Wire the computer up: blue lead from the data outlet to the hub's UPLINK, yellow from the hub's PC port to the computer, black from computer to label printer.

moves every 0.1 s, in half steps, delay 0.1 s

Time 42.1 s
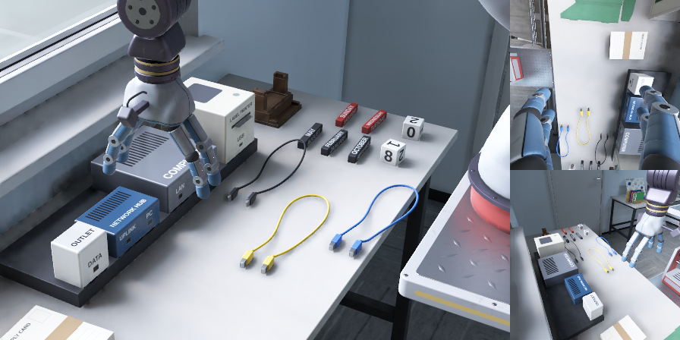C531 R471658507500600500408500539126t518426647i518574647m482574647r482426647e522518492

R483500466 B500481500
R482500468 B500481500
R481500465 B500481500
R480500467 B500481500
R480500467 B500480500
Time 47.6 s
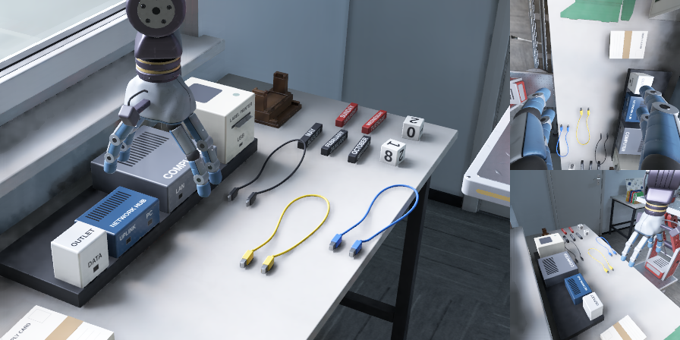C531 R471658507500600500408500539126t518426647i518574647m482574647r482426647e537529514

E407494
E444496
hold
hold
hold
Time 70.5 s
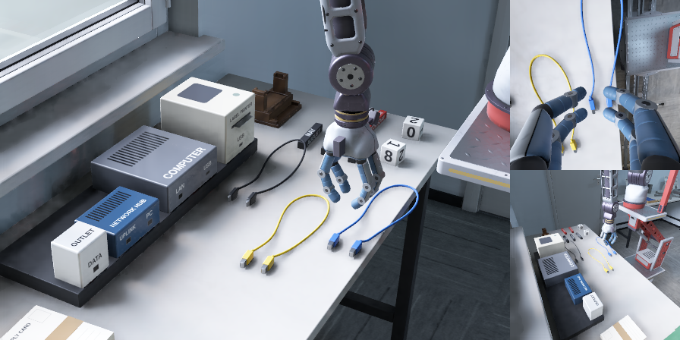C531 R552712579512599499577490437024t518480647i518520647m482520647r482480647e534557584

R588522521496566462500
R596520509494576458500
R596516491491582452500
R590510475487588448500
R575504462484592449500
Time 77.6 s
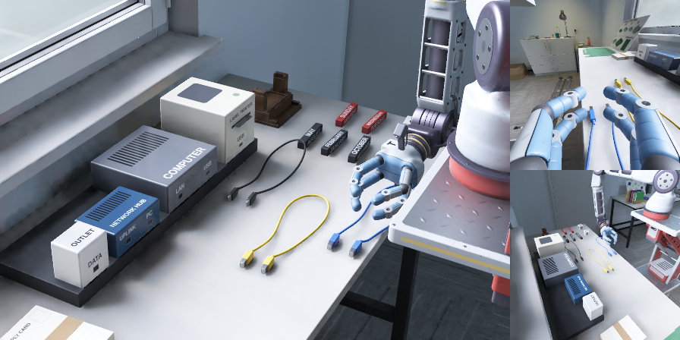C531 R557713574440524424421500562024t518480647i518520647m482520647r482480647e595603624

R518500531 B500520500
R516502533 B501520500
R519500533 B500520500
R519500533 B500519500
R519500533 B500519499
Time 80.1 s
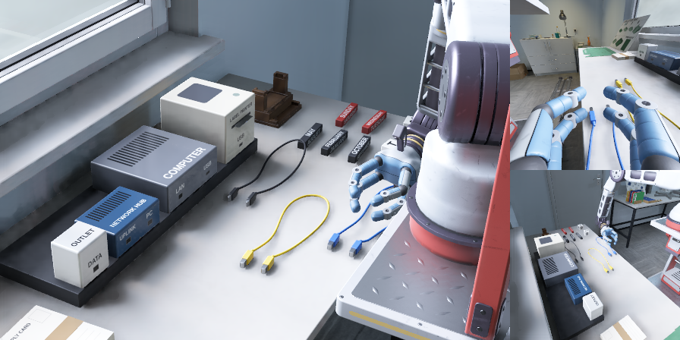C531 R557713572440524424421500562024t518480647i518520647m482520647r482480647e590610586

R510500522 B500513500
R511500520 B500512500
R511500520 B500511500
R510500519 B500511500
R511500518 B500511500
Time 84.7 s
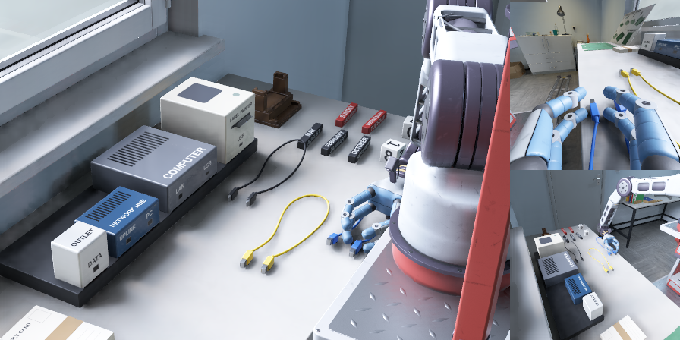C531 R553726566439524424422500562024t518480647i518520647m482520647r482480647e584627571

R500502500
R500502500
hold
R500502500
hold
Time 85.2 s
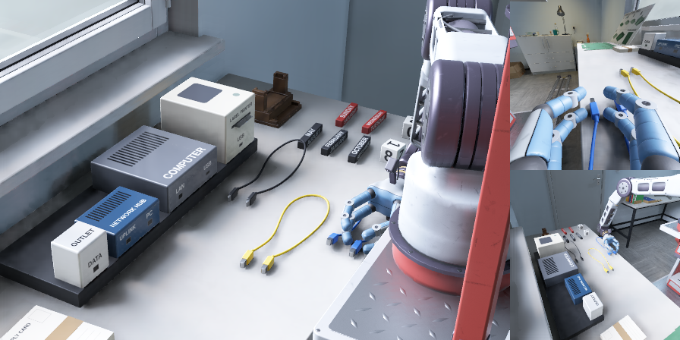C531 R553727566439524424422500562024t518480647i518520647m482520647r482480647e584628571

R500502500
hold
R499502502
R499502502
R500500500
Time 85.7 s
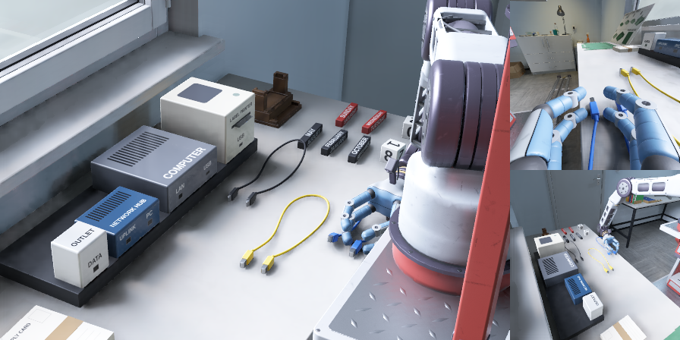C531 R553727566439524424422500562024t518480647i518520647m482520647r482480647e584628571

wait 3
Rr500501499
hold
Rt500501500i500499500
Rt500502500i500498500m500498500r500501500
R498500499t500507498i500490497m500490497r500509498
Rt500516493i500477490m500477490r500522491
Rt500527486i500462478m500462478r500537479
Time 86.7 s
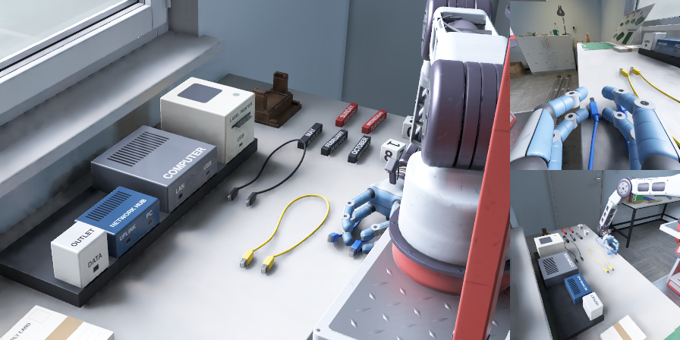C531 R553727566439524424422500562008t518487645i518511644m482512644r482487644e584628571

Rt500527485i500464476m500463476r500538476
Rt500517491i500477486m500469482r500532481
Rt500517491m500469482r500532481
Rt500521488i500473483m500465478r500537477
Ri500472482
Ri500473482
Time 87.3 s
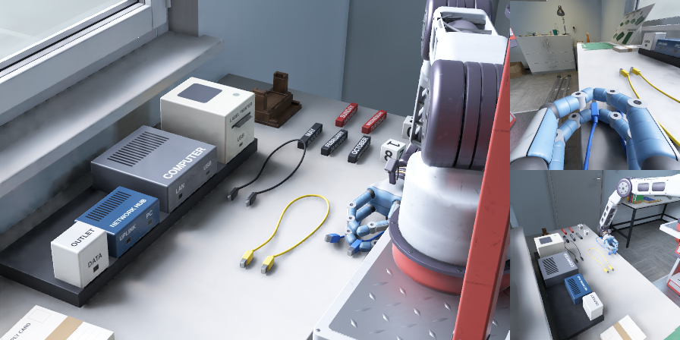C531 R553727566439524424422500562000t518494643i518503641m482510643r482488644e584628571

Rt500520488i500474483m500466479r500535478
Rt500518490i500476486m500468482r500532481
Rt500516491i500478487m500470484r500530483
Rt500515492i500480488m500471485r500529484
Rt500514493i500481490m500473486r500527486
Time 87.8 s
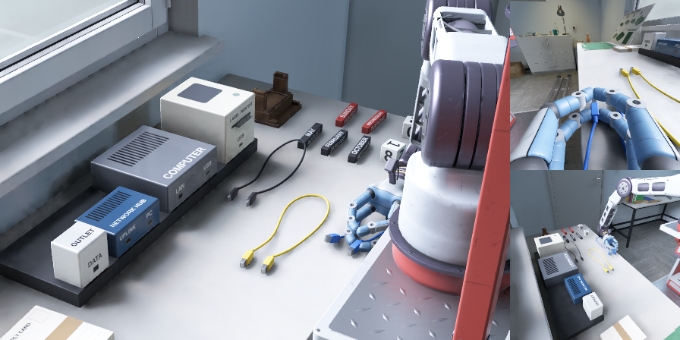C531 R553727566439524424422500562000t518493643i518503642m482511644r482488645e584628571

Rt500513494i500483491m500475488r500526487
Rt500518490i500477486m500468482r500533481
Rt500527482i500466474m500458470r500543469
Rt500528481i500465473m500457468r500544467
Rt500527482i500466474m500458469r500544468
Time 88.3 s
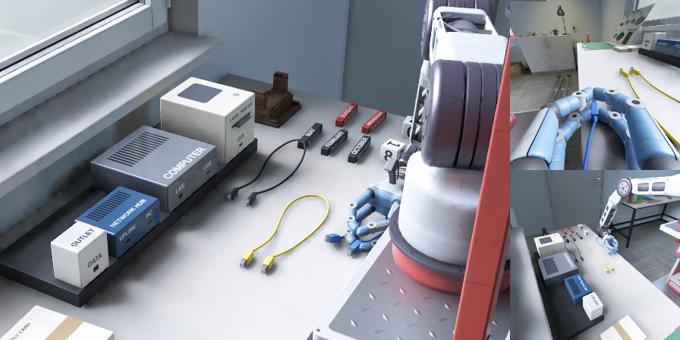C531 R553727566439524424422500562000t518494644i518503642m482510644r482488645e584628571

Ri500467475m500459470r500543469
Rt500526483i500468476m500460471r500542470
Rm500460472r500542471
Rt500525484i500469477m500461472r500541471
Rm500461473r500541472
Ri500469478
Rt500524484
Rr500540472
Rr500540473
hold
Rr500541472
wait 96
R498486499
R497470497
R493452496498502499500
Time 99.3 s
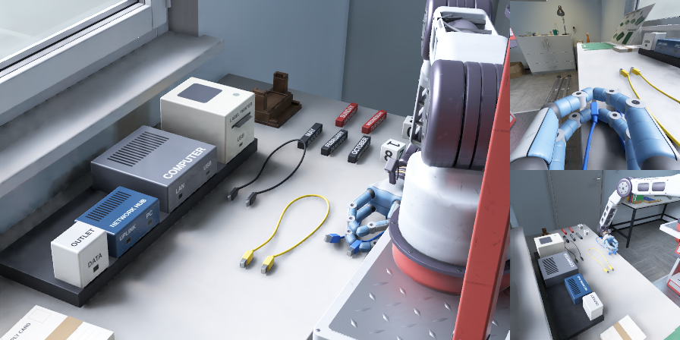C531 R553726566439524424422500562000t518494644i518503642m482510644r482488645e584627571

R487446494497504495500
R481446489492508488500
R475454483489512482500
R471460478486514480500
R470462477486514480500
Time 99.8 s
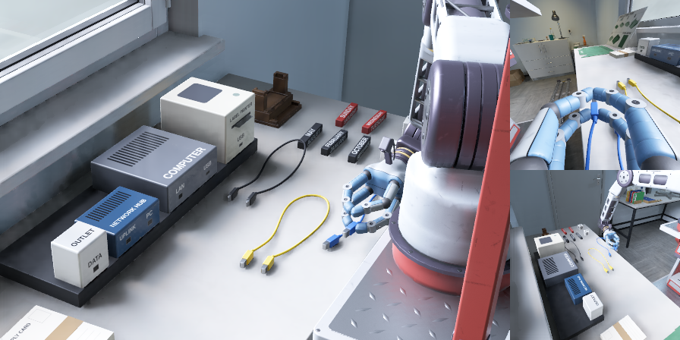C531 R548713563437526427427510567000t518494644i518503642m482510644r482488645e582609572

R470464477484516481500
R467468480484516481500
R466478481483518486500
R463490481482518487500
R465496480481520491500
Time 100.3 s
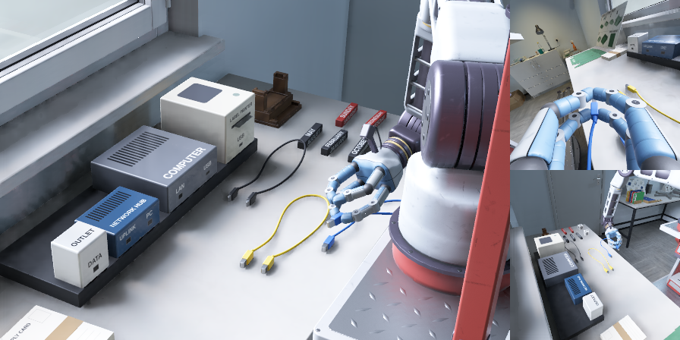C531 R541706558432527432438529573000t518494644i518503642m482510644r482488645e580600571

R463498481481520491500
R465498480482520490500
R463498481482520490500
R463500481482520490500
R463500481481520491500
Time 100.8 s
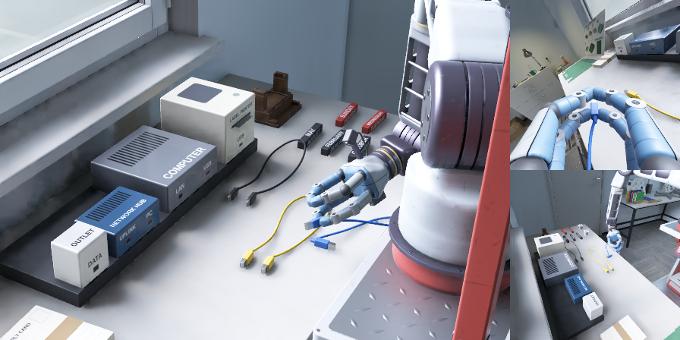C531 R531705553422523441456547577000t518494644i518503642m482510644r482488645e577598571

R462500480482520490500
R463498481482520490500
R463498481482520490500
R465498480482520490500
R463496481481520489500
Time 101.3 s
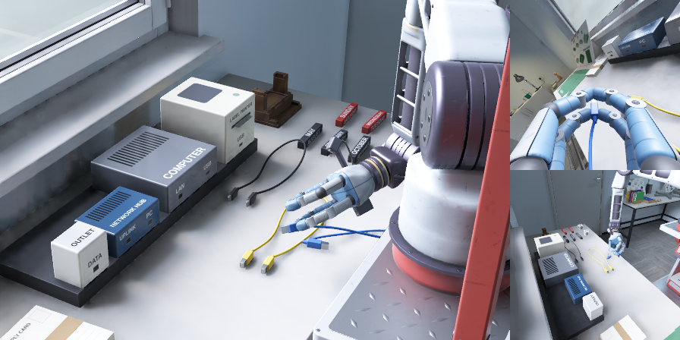C531 R521705549415521452474562574000t518494644i518503642m482510644r482488645e573597571

R465496483481520491500
R463498481481520491500
R462498477482520490500
R463498479482520490500
R463500481482520490500
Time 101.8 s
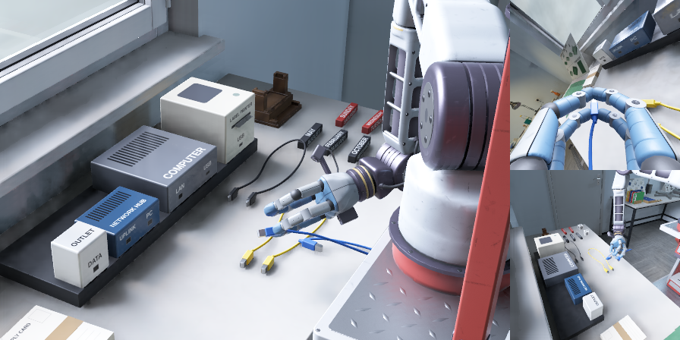C531 R511704544410522463492575566000t518494644i518503642m482510644r482488645e568596571

R462502483481520491500
R460504482480520496500
R457508479482520500500
R453512481482522503500
R452514479480522504500
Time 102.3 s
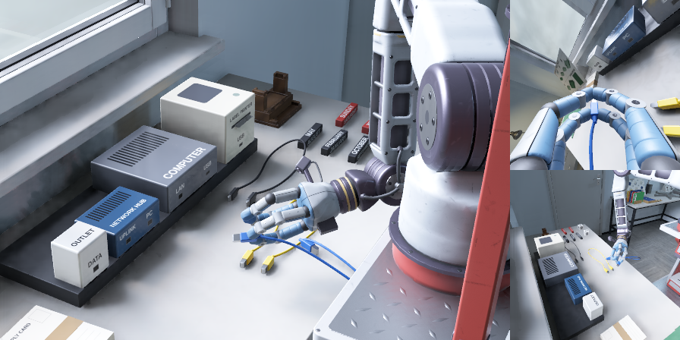C531 R501705540405521476505585553000t518494644i518503642m482510644r482488645e558600572

R452516479480522504500
R452516479480522504500
R452516479480520504500
R452516479480520504500
R452514479480522504500
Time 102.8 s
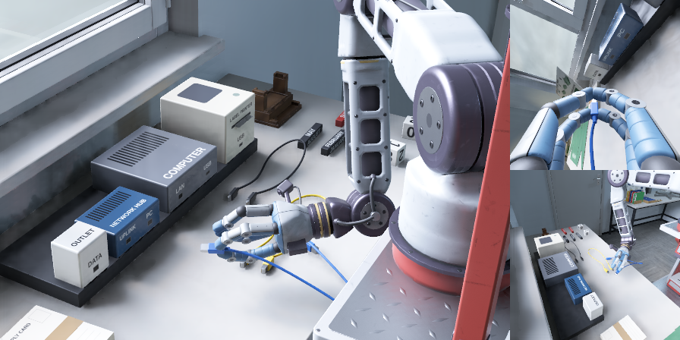C531 R490709536402515489510592538000t518494644i518503642m482510644r482488645e546609571

R453512478480522504500
R453514478479522503500
R452514479480522504500
R450516478480522504500
R450516478480522504500
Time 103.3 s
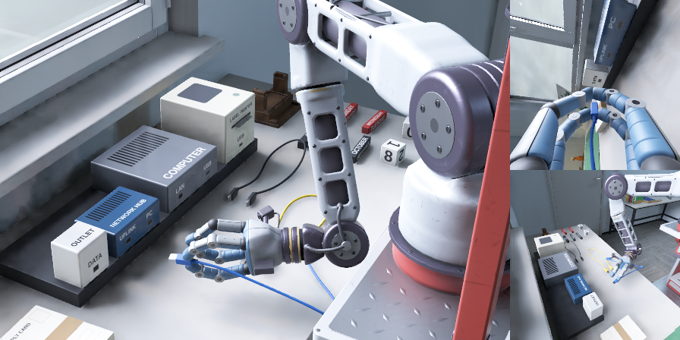C531 R477712530401511506512598517000t518494644i518503642m482510644r482488645e520620561

R450516478480522504500
R450512478480522504500
R452510479482520503500
R460508482485518503500
R472506486490514502500
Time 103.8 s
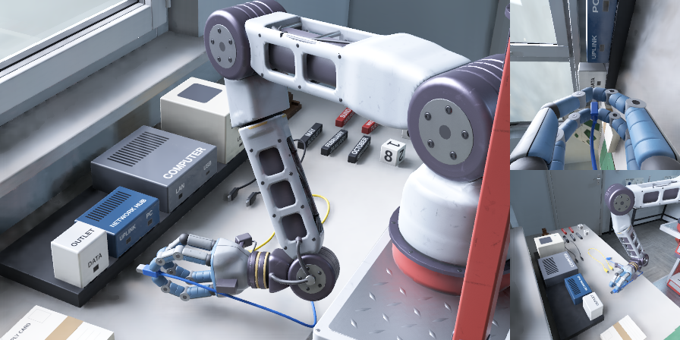C531 R465716526403511521511599499000t518494644i518503642m482510644r482488645e495625543

R487504491
R494500498497502500500
hold
hold
hold
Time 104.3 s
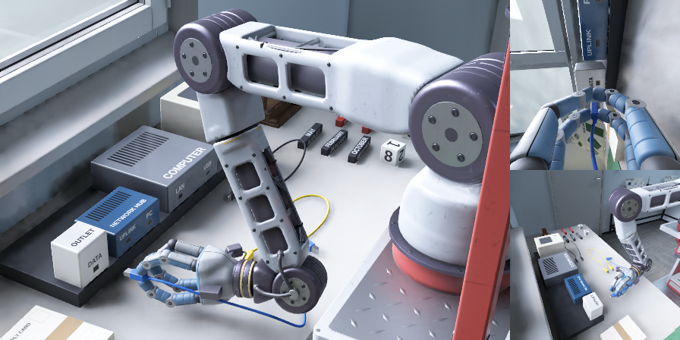C531 R462716524404511525510599495000t518494644i518503642m482510644r482488645e491626539

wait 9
R496502502
R493506505502500501500
R488508508
R484510510
R480510511502500501500
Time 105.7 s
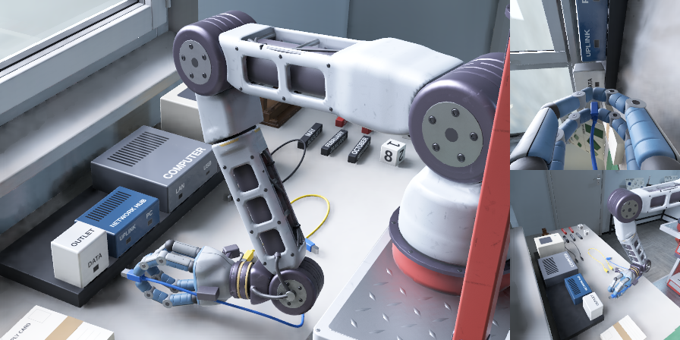C531 R460718526404510525509599495000t518494644i518503642m482510644r482488645e490626538

R478510513
R480510511502500501500
R480508511502500501500
R481508510
R480506511
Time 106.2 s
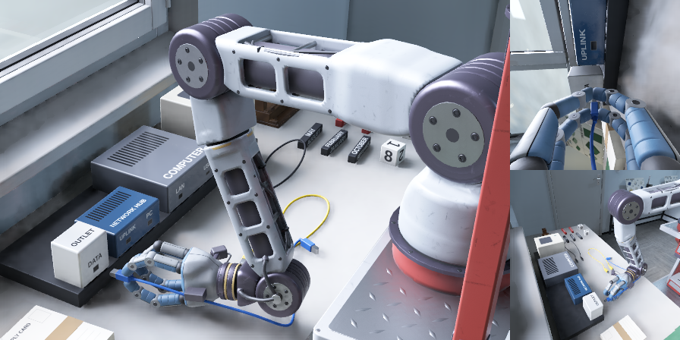C531 R455720528404509525508600497000t518494644i518503642m482510644r482488645e489627537

R480506511
R478506513
R484504510
R489502506
R495500503
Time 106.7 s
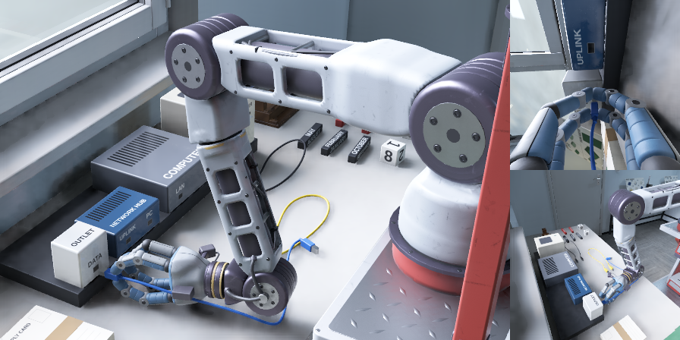C531 R451721531404509525508600497000t518494644i518503642m482510644r482488645e488626535

hold
hold
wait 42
R498498499
R497496500
R497496500
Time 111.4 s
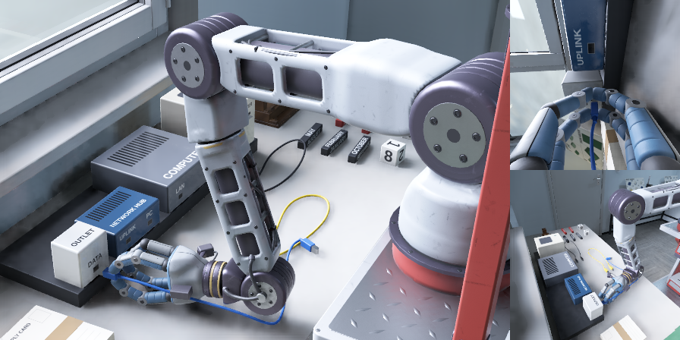C531 R450721531404509525508600497000t518494644i518503642m482510644r482488645e487626535

R496498502
hold
hold
R499500502
hold
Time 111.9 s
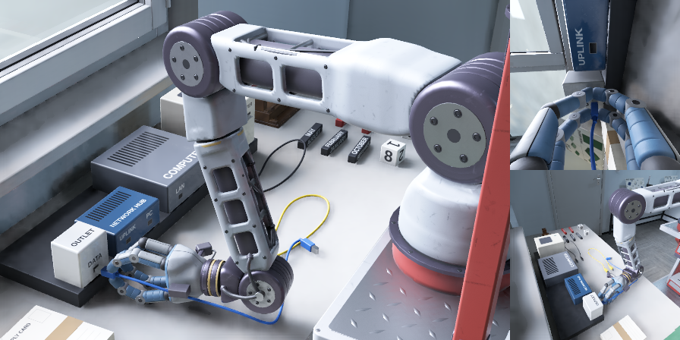C531 R449721531404509525508600497000t518494644i518503642m482510644r482488645e487625535

R496500502
hold
R497500500
R497500500
R496500502
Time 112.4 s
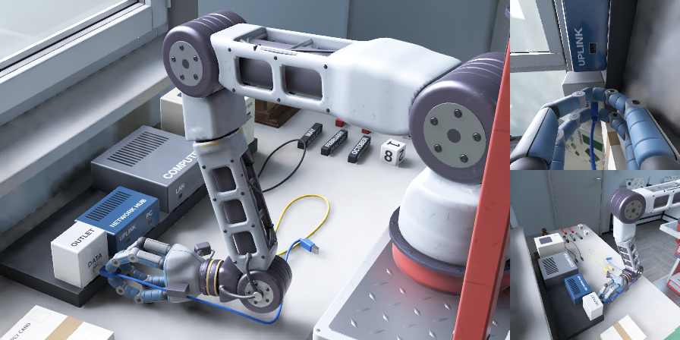C531 R449721531404509525508600497000t518494644i518503642m482510644r482488645e487625535

R495500503
hold
R497498503
R496500502
R495500503
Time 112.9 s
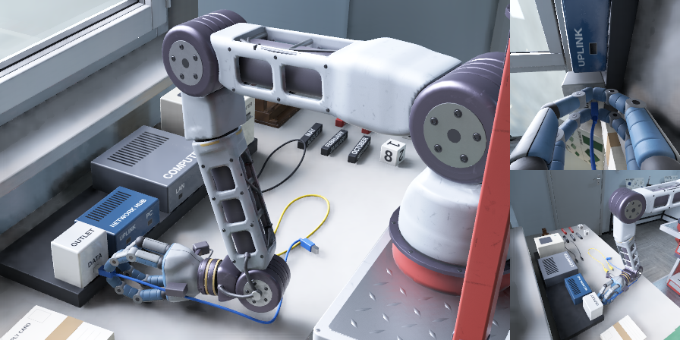C531 R448721532404509525508600497000t518494644i518503642m482510644r482488645e487625535

R495500503
R500500500
hold
R500500500
hold
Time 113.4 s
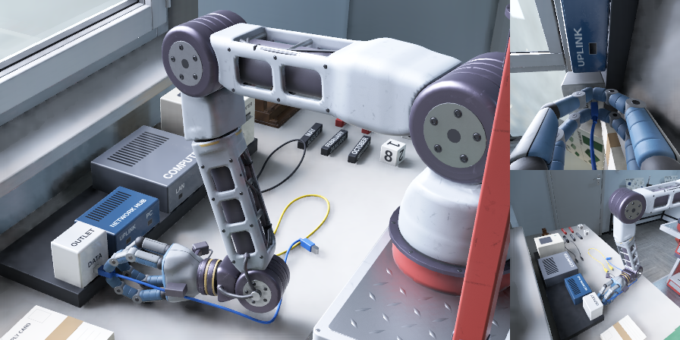C531 R448721532404509525508600497000t518494644i518503642m482510644r482488645e487625535

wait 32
R497500503
R495500503
R493500505
R495500503502502501500
hold
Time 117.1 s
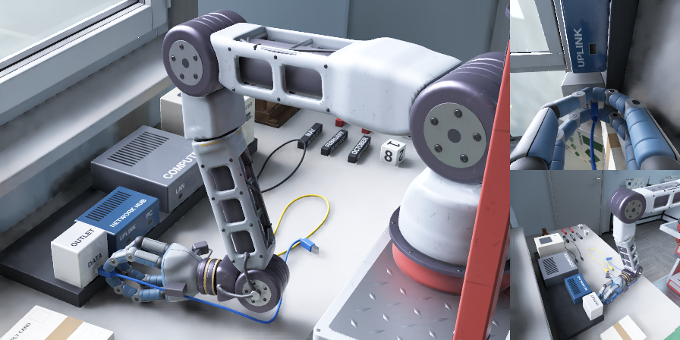C531 R448721532404509525508600497000t518494644i518503642m482510644r482488645e487625535

hold
R498500499
hold
R496500502
hold
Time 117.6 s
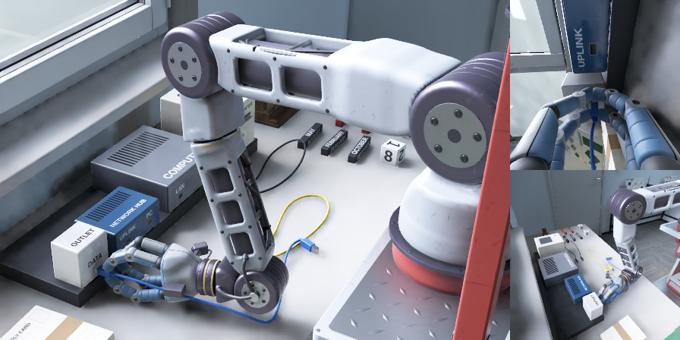C531 R447721532404508525508600497000t518494644i518503642m482510644r482488645e486625534

R495500503
hold
R494500500500500500500
R499498502
R497498503
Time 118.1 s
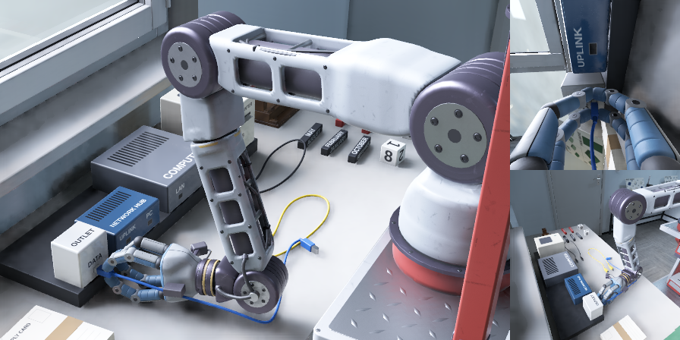C531 R447721532404508525508600497000t518494644i518503642m482510644r482488645e486625534

hold
R495498503
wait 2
R496498505r500540473
R497500503
hold
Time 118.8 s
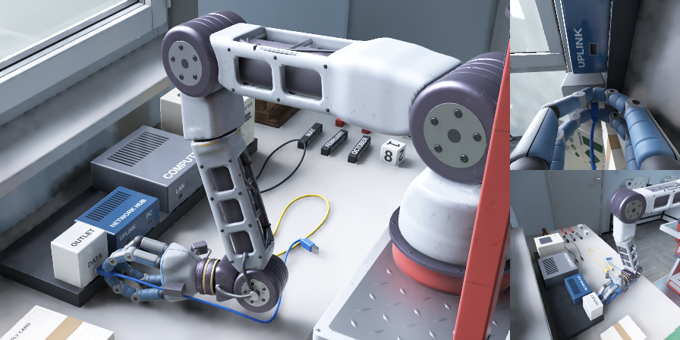C531 R447721532404508525508600497000t518494644i518503642m482510644r482489645e487625535

R496500505
hold
R493498505
hold
R497502503
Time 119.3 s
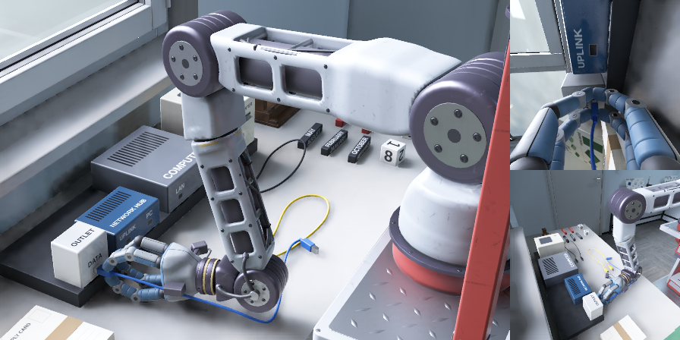C531 R447721532403508525508600497000t518494644i518503642m482510644r482489645e487625535

hold
R496500505
hold
R495500503
R493500505
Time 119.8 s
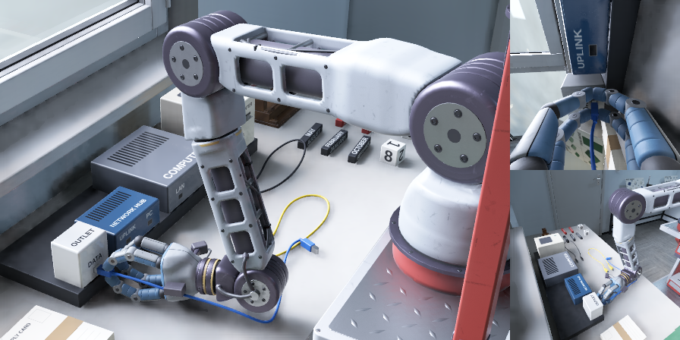C531 R447721533403508525508600497000t518494644i518503642m482510644r482488645e487625535

R493500505500498500500
R492500506499496502500
R492500506500496503500
R492500506500496503500
R492500506500496503500
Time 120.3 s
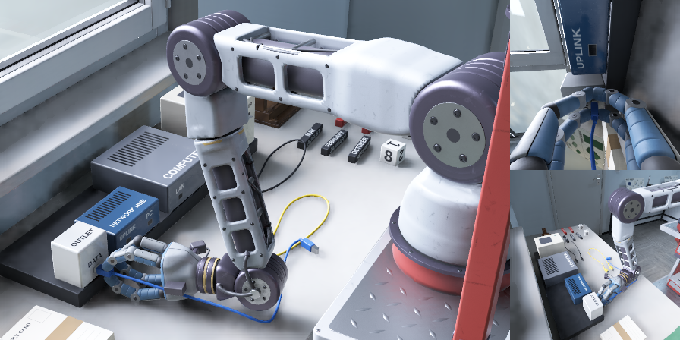C531 R447721533403507521506600497000t518494644i518503642m482510644r482489645e489626537

R492500506500496503500
R492500506502496501500
R492498506502496501500
R493498505502494501500
R493500505502494501500
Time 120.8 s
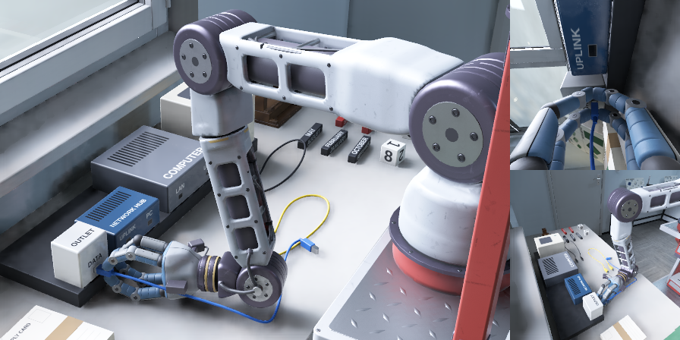C531 R447721533402505517505600497000t518494644i518503642m482510644r482489645e491626539

R492500506502494501500
R492498506500496500500
R490498505500496500500
R490498505
R492500506502498501500
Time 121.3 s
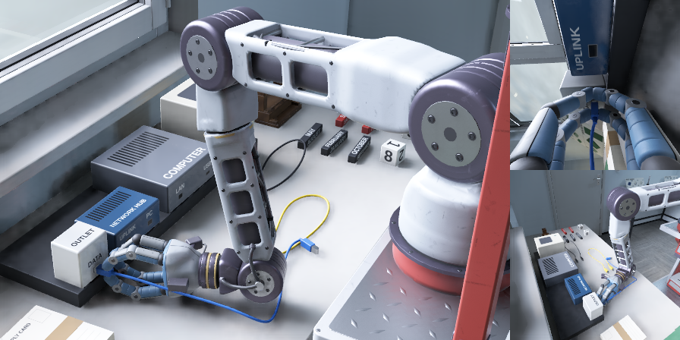C531 R446721533401505512505600498000t518494644i518503642m482510644r482489645e493626541

hold
R493500505500500500500
R492498503
hold
hold
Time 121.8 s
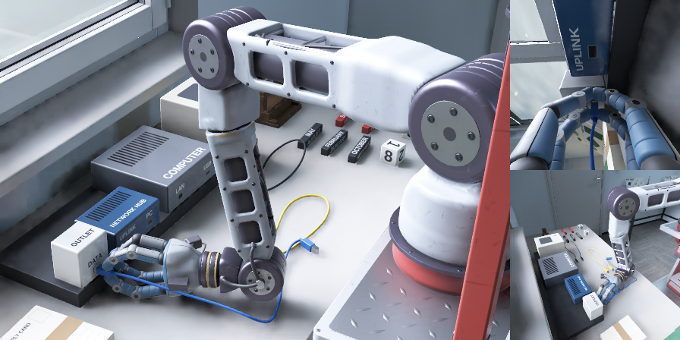C531 R446721533401505511505600498000t518494644i518503642m482510644r482488645e494626542

hold
R495500503
hold
hold
hold
R496498502
hold
hold
R495500503
R492500503
R500500500500500500500
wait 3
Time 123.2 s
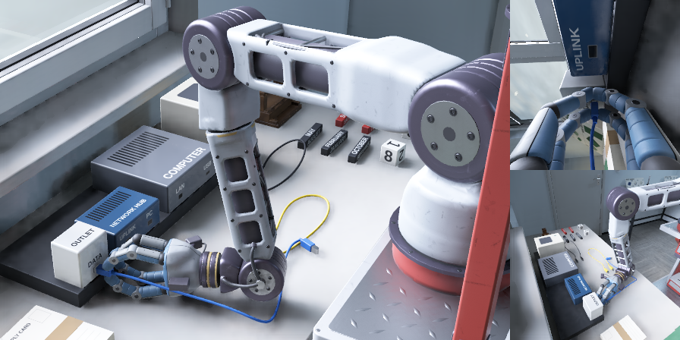C531 R447721533401505511505600498000t518494644i518503642m482510645r482488645e494626542

hold
hold
hold
Ri500470478
Rt500524485
Rm500461474
hold
hold
Rm500462474
Ri500470479
Rr500539473
hold
hold
Rr500539474
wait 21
R498500499500502500500
R498500499500506500500
R500500497501508498500
R500500497501508498500
R500500497500506500500
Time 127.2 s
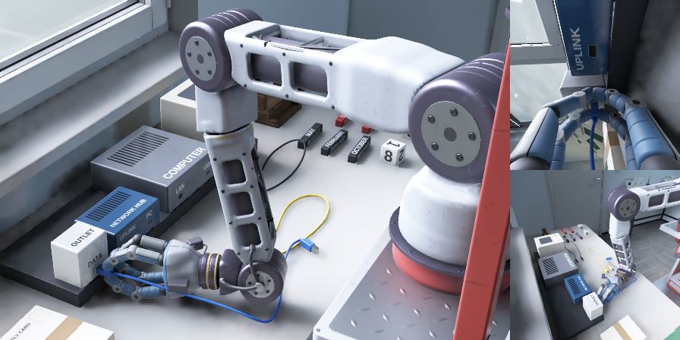C531 R447721533401506515505600498000t518494644i518503642m482510645r482488645e492626540

R498500496500506500500
R498500496500508500500
R498500496501508498500
R498500499
R497500500
